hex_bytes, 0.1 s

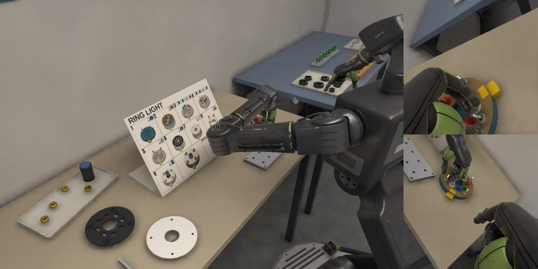R 571 574 1181, -1 100 -1, -97 -1 24, 72, tips 15 -12 123, 15 105 124, 7 44 75, -10 40 66, -21 39 60. L 283 715 1149, 2 100 3, -29 3 -96, 21, tips 15 -29 125, 24 -65 126, 6 -66 126, -10 -41 60, -22 -41 53. Base. Camera 1614, -1 55 83, 100 2 0

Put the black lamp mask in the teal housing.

80080080080080080040E800800800800800800800800800800800800800800800800800800800800800C7880080080080080080080080080080180081380580C805800800800
